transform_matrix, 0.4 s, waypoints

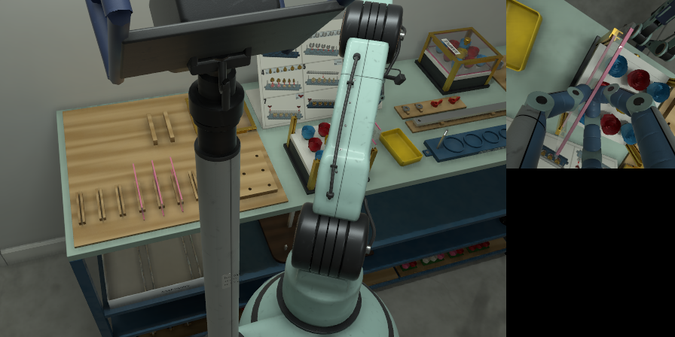R 398 -339 182, -33 -4 -94, 0 100 -4, 0, tips 0 -8 146, 5 5 145, -5 5 146. Base. Camera -389 317 1030, 60 -26 -75, -32 -94 7
matrix: -0.944 -0.003 -0.331 0.398 0.011 0.999 -0.038 -0.339 0.331 -0.040 -0.943 0.182; gripper: 0.000; thumb: 0.000 -0.008 0.146; index: 0.005 0.005 0.145; middle: -0.005 0.005 0.146
base: 0.000 0.000 0.000

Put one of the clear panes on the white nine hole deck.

matrix: -0.942 0.004 -0.335 0.399 0.018 0.999 -0.038 -0.339 0.334 -0.041 -0.942 0.174; gripper: 0.014; thumb: 0.000 0.011 0.135; index: -0.015 -0.008 0.129; middle: 0.016 -0.009 0.129
